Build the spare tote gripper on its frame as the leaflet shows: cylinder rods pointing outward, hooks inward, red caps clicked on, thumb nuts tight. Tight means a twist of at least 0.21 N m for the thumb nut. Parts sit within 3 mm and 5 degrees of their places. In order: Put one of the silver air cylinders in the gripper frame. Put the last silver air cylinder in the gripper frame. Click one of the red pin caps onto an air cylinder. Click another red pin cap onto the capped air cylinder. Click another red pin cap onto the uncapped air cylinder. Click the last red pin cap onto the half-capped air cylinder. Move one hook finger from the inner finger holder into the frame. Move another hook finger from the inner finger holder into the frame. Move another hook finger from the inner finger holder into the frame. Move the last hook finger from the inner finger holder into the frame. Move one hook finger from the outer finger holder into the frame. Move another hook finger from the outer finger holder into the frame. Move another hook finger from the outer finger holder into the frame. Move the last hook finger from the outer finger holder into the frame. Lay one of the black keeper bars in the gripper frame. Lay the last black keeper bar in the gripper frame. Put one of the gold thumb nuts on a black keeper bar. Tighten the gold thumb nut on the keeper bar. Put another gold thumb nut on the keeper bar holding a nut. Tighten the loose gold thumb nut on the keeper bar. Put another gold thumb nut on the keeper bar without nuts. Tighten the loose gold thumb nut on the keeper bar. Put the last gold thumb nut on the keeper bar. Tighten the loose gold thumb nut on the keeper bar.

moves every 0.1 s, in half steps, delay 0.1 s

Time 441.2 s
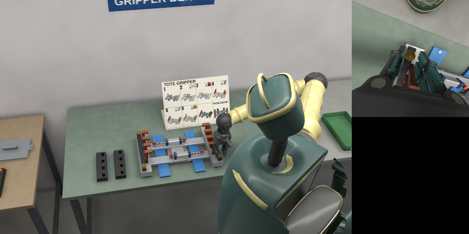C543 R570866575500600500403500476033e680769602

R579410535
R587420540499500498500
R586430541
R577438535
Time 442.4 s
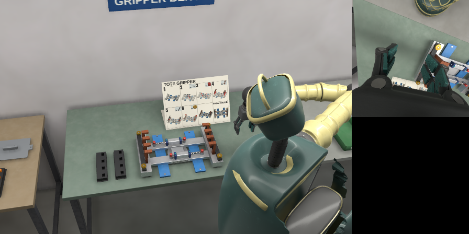C543 R600836589500600500403500476070e718765576

hold
hold
R499498498
hold
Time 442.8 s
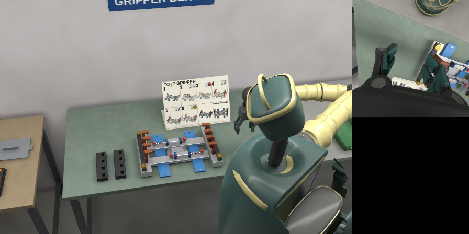C543 R600836589500600500403500476070e718765576

hold
hold
hold
hold
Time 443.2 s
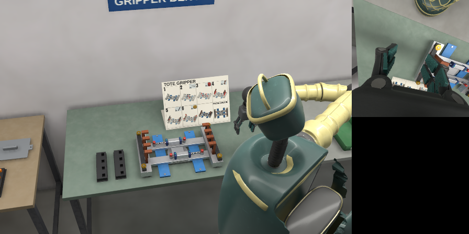C543 R600836589500600500403500476070e718765576

done
